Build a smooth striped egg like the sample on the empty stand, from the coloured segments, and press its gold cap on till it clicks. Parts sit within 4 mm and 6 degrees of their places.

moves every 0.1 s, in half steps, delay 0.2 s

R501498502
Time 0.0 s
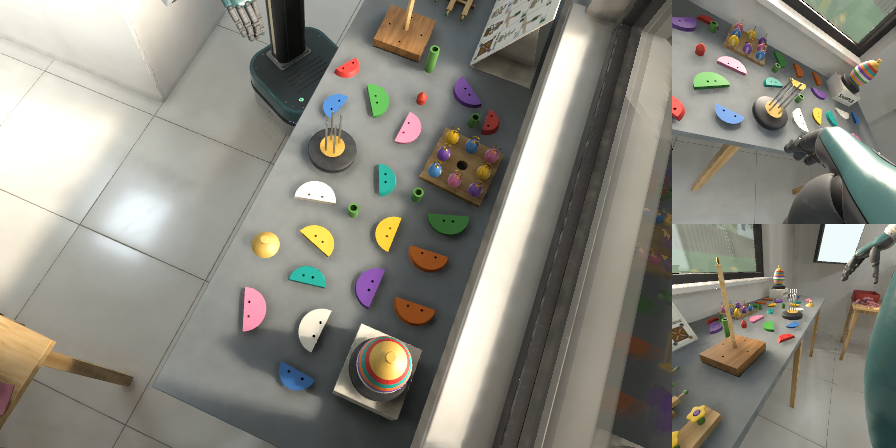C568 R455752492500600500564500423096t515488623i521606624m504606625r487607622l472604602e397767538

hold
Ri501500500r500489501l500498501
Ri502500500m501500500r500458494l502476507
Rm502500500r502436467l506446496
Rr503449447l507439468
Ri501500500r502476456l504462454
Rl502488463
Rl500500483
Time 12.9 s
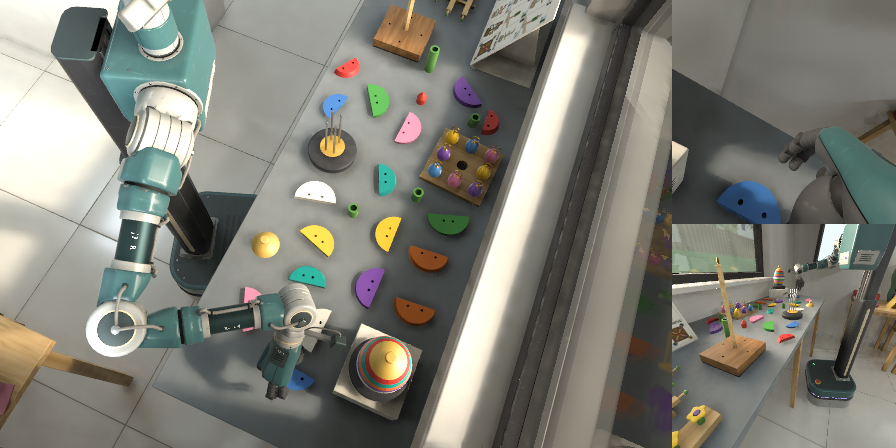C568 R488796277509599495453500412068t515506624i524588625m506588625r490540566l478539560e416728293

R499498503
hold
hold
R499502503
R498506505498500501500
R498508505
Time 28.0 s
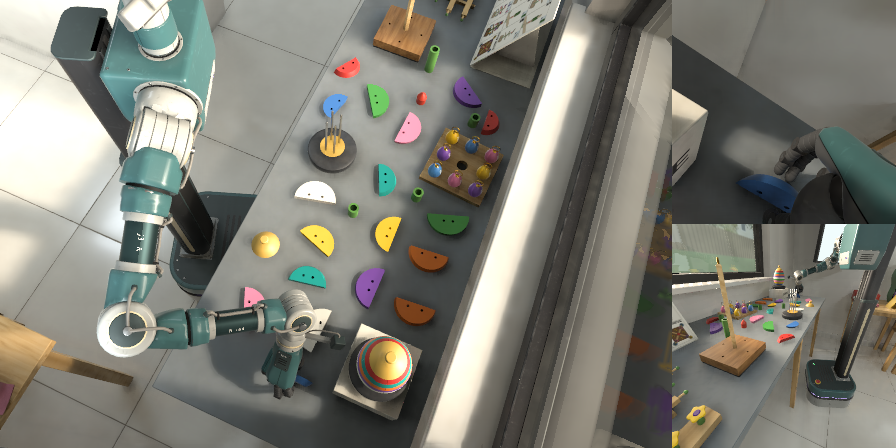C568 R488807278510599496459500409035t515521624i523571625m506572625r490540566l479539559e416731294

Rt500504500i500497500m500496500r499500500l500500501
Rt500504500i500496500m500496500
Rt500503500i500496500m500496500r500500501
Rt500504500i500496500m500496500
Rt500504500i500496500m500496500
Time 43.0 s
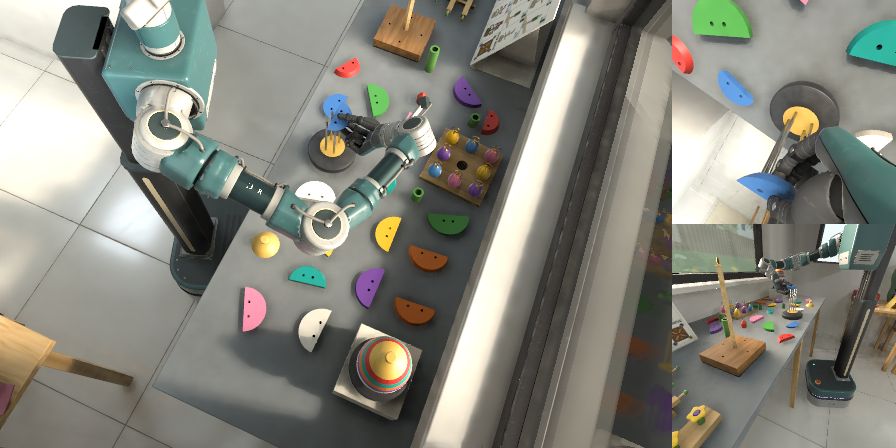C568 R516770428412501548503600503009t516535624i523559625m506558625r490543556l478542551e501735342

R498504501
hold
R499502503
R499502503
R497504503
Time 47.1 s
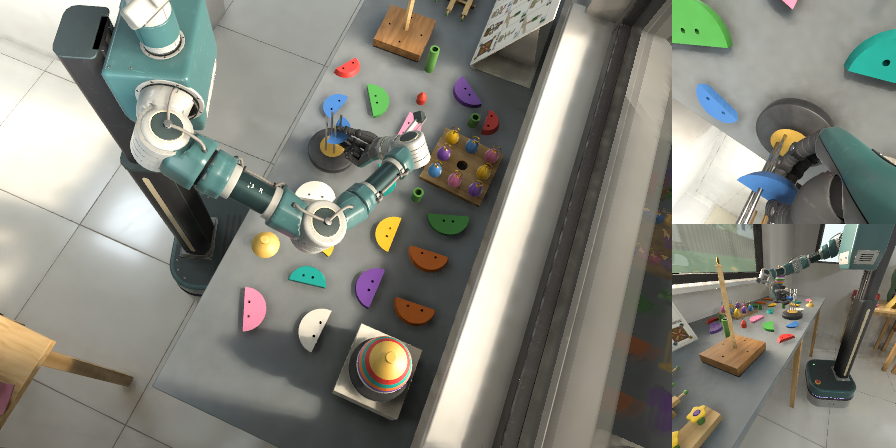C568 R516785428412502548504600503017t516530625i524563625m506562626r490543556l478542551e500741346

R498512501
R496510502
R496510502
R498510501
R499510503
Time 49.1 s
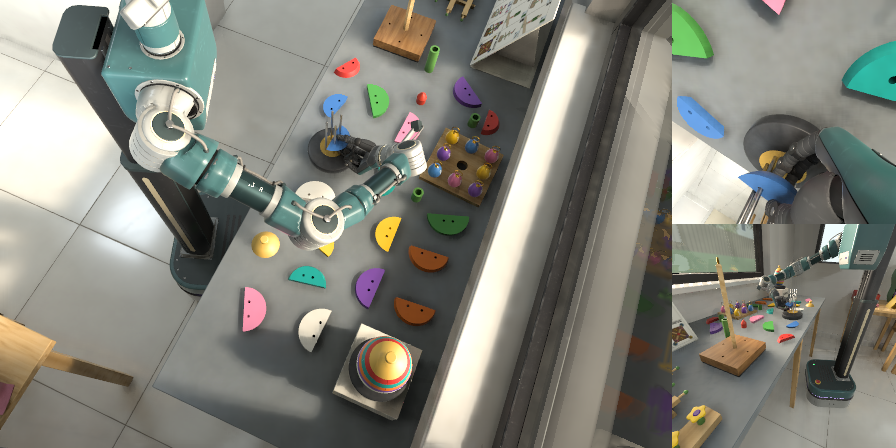C568 R517795428412502548504600502016t516530625i524562625m506561625r490543556l478542551e499745349

Rm500502500
Rm500502500
Rm500503500
hold
R498500501
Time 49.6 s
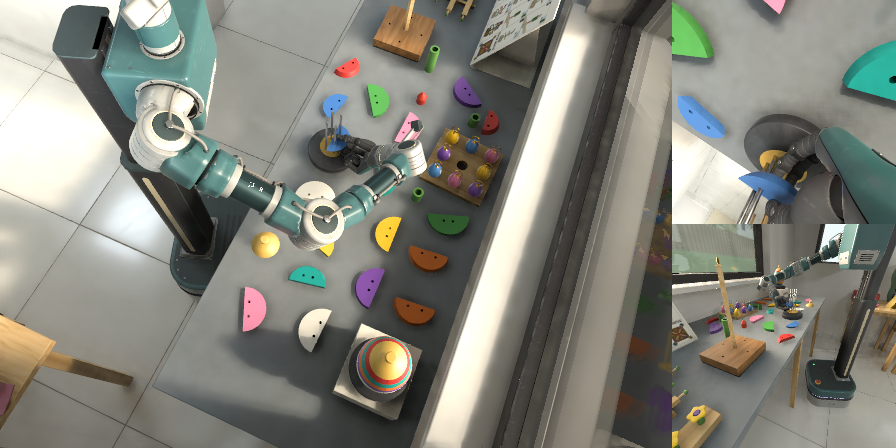C568 R516795428412502548504600503016t516530625i524563625m506561624r490544556l478542551e499745349

R500498500
R504498498m500503501
R510498498
R515498495
R517498494
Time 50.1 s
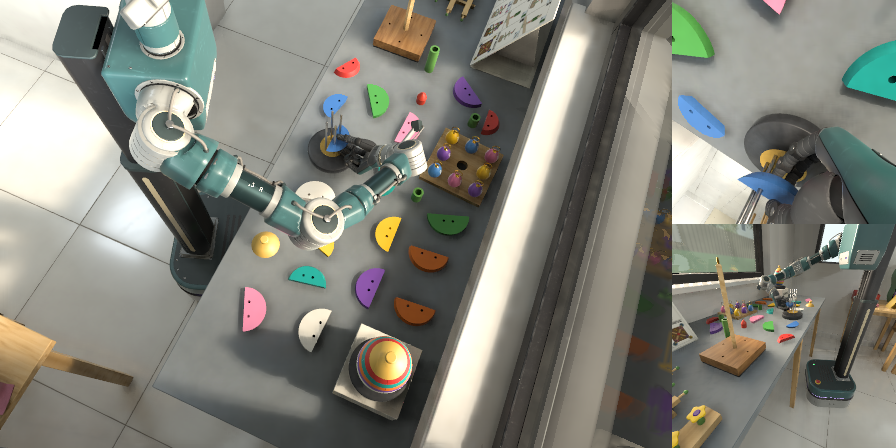C568 R517794428412502548504600503017t516530625i524563625m506563625r490543556l478542551e499745349

R521498493m500499500
R524498491r500499501l500500501
R526498490
R524498491r500499502
R516500493l500499501
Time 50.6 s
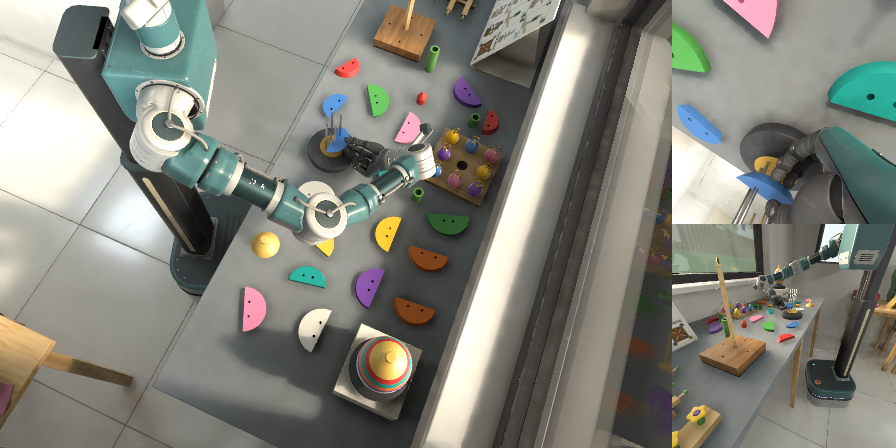C568 R523794425412502548504600503018t516530625i524563625m506564625r490543556l478542551e501744352

Rr500500503l501497503
Rt499500500r500499504l501499503
Ri500501500l502498504
Rm500501500l501498503
R500492509t500494500i500507500m500506500r500500502l501498503
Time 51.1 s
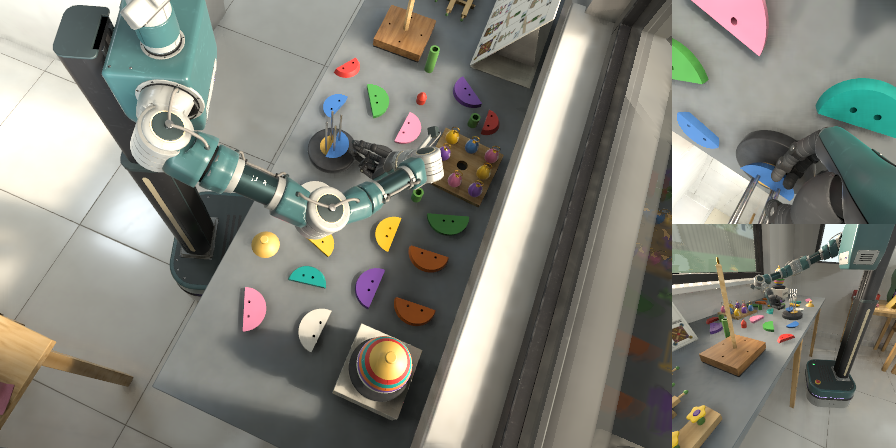C568 R527794423412502548504600503018t516530625i524563625m506563625r490542560l478540554e502743354

R499482518t500488500i500512500m501512500r500500502l500500502
R500468529t500484500i500516500m500516500r500500502
R500458538t500485500i500515500m500515500r500500502l500500501
R496454539507492497500i500509500l500500501
R493454534516484491500r500500502l500500501
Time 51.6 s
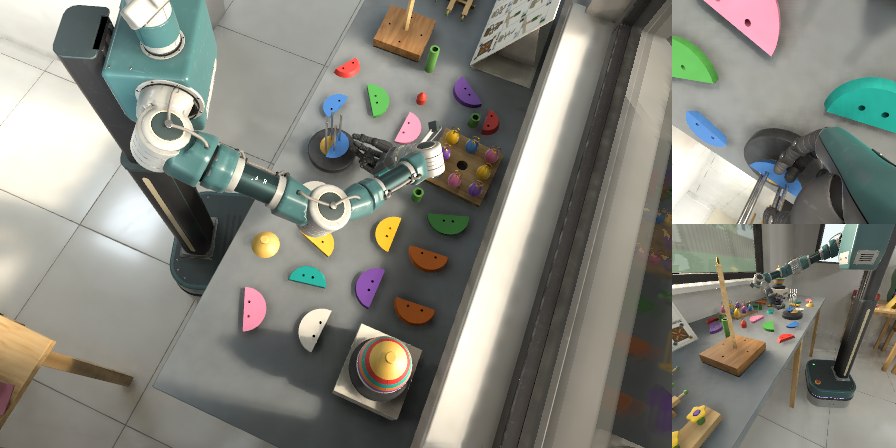C568 R527791427412502548504600503039t515520625i524574626m506574625r490541563l479539558e503742355

R492456530520478486500r500499501e514480520
R491460528522476486500r500499501
R493464527522476486500
R494464525524476485500
R493466523524476485500
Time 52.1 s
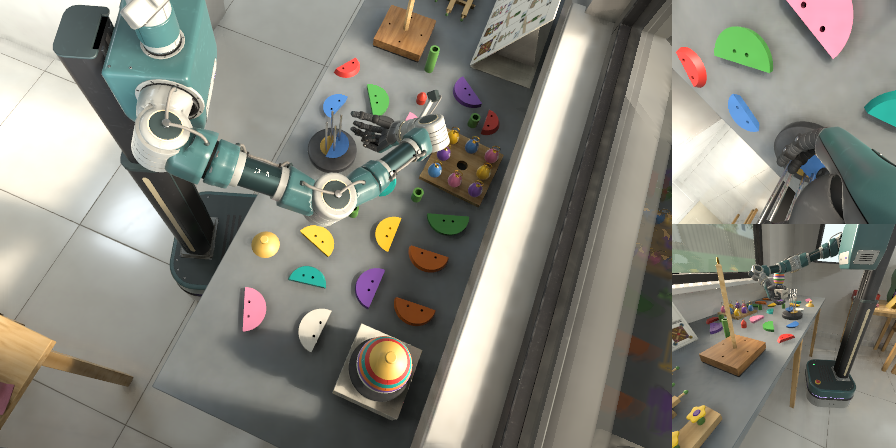C568 R525778436406505533512597520058t515510625i524583626m506584625r490540566l479539559e506737361

R491468524523474487500
R491470524522474486500
R493472523522476486500
R492474521522476486500
R492478521522476486500
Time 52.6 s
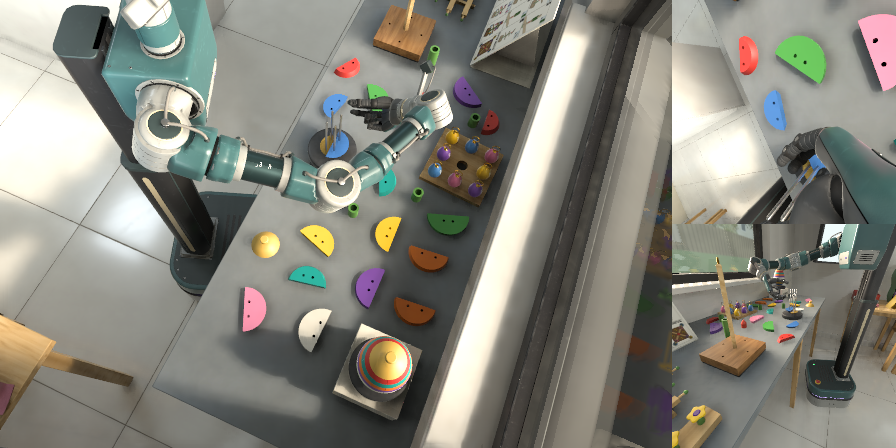C568 R524770440402512513517589542058t515510625i524583626m506584625r490540566l479539559e508735366

R492480521522476486500
R494482520523476487500
R493486519523476487500
R490488518524476485500
R490490518524476485500
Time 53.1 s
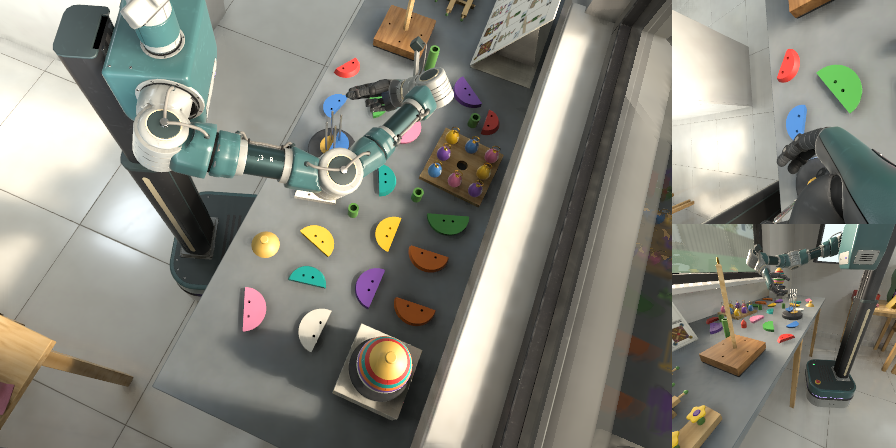C568 R523764445404526493515574565058t515510625i524583626m506584625r490540566l479539559e509733373

R492492517522476486500e504490518
R492494517522476486500e506484517
R490496518522476486500e505482515
R490502518522476486500e504480514
R492504517522476486500e504480514
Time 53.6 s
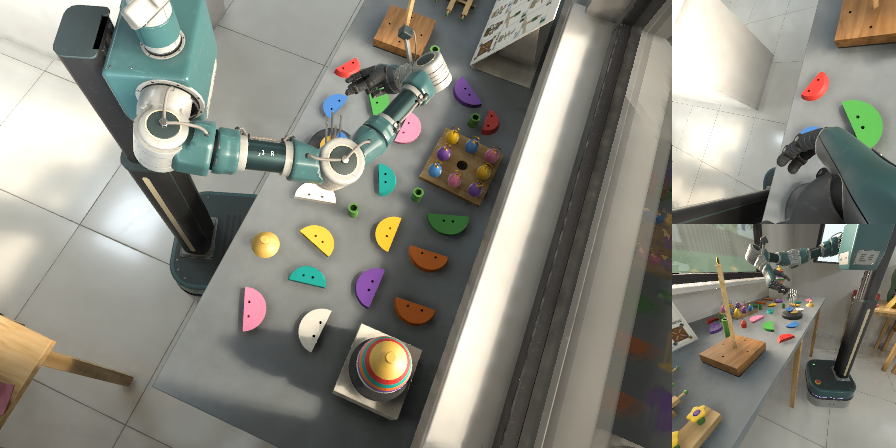C568 R521763449412542479507556583058t515510625i524583626m506584625r490540566l479539559e510730377

R491506515522476486500e503482512
R490508516524476485500e504484509
R489510514524476485500e503486507
R489512514522476486500e502488510
R490514516522476486500e501496511
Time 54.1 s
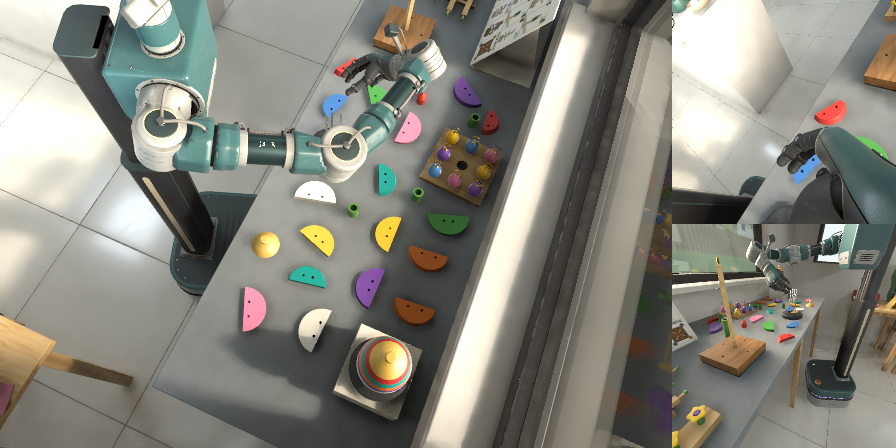C568 R520765453424558471494539592058t515510625i524583626m506584625r490540566l479539559e511726379

R490518516522476486500e498506510
R489520514523476487500e497512508
R489520514523476487500e494514507
R489522514524476485500
R487522515524476485500
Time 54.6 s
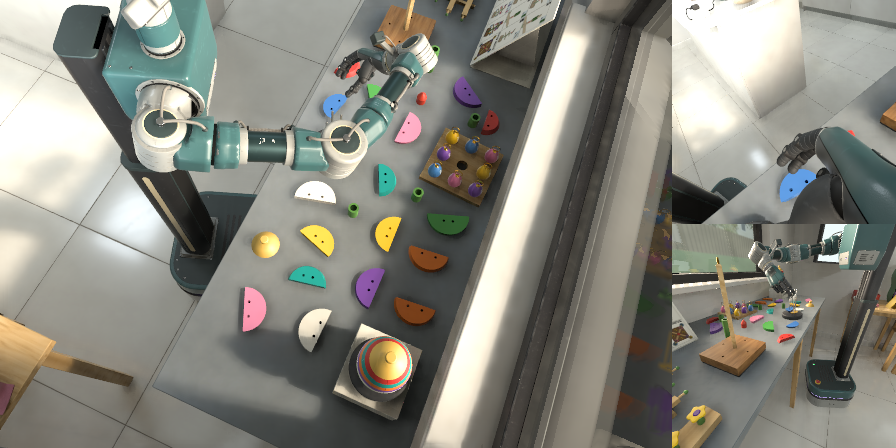C568 R518770457440573469476520595058t515510625i524583626m506584625r490540566l479539559e511725381

R487526515522476486500
R487526515522476486500
R487528515522476486500
R487528515524476485500
R486528517524476485500
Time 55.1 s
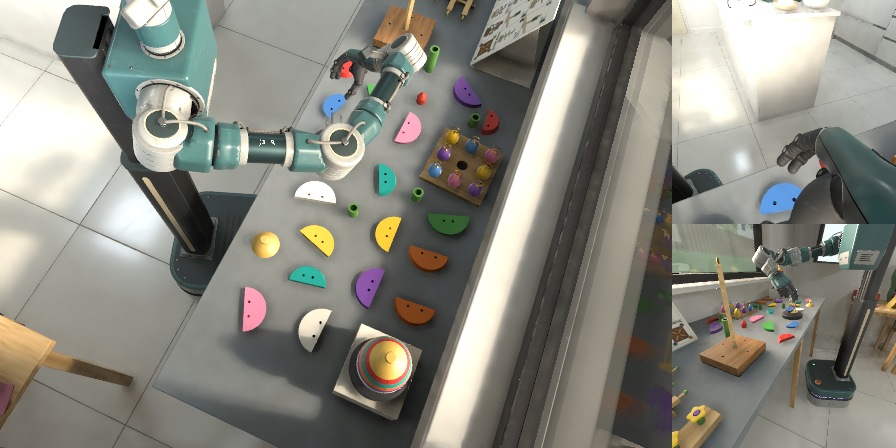C568 R516777461457587474456505590058t515510625i524583626m506584625r490540566l479539559e510730383

R486530517522476486500
R486530517522476486500
R485532516522476486500e493516503
R486530517522476486500e493514503
R486530517522476486500e492520506
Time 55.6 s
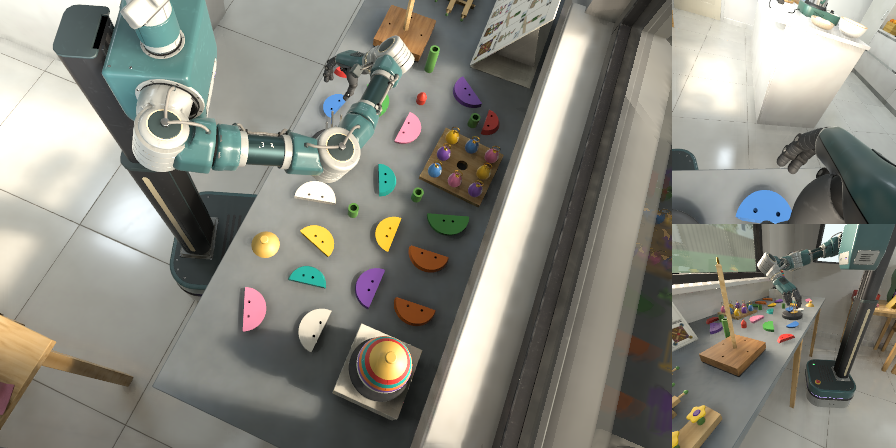C568 R514786466475596486436494577058t515510625i524583626m506584625r490540566l479539559e507736384

R489534514519482489500e489522505
R491540509513488494500e489522505
R495540502505494498500
R498536501
R498522501
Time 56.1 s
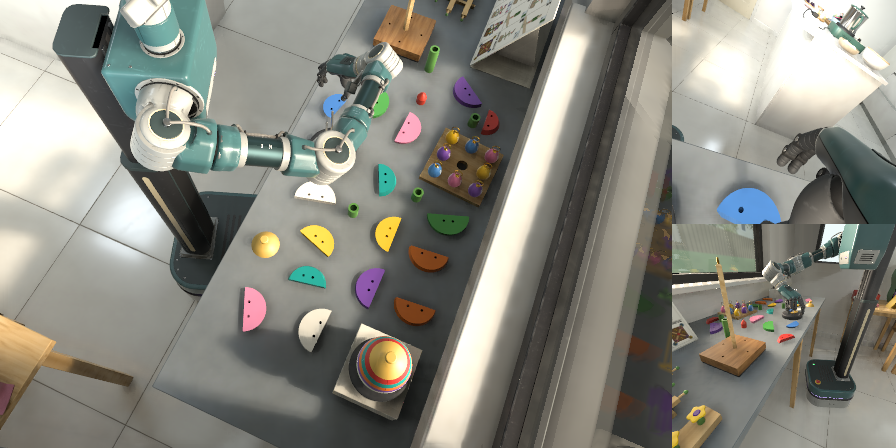C568 R511796470486599500422489562058t515510625i524583626m506584625r490540566l479539559e505741385

hold
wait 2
R497500499
hold
R497504499499500498500
R497508499
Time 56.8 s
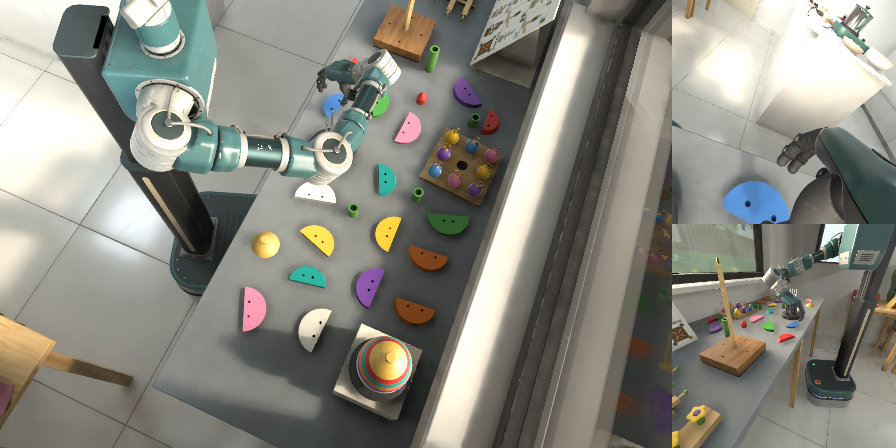C568 R511801470487599501422489562058t515510625i524583626m506584625r490540566l479539559e504744386

R500508500
R500508500
R497510499500498500500
R497510499
R499508498
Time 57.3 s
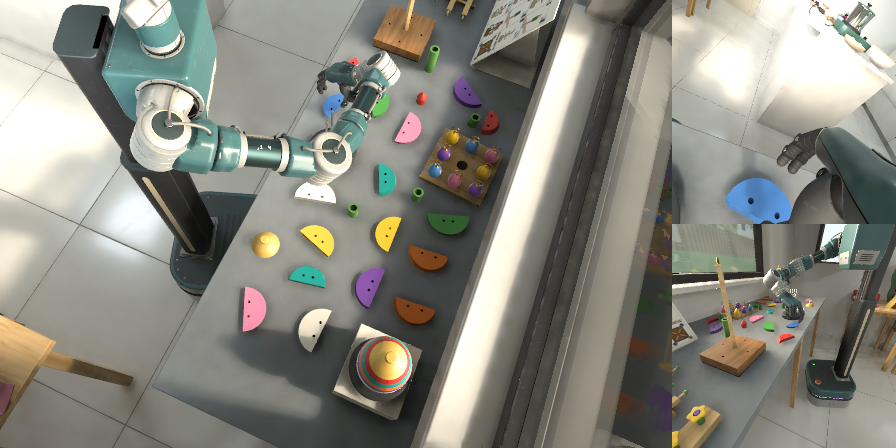C568 R511803470487599500422490561058t515510625i524583626m506584625r490540566l479539559e503745386

R499508498501500497500
R498510501
R498510501
R498510501
R498510501
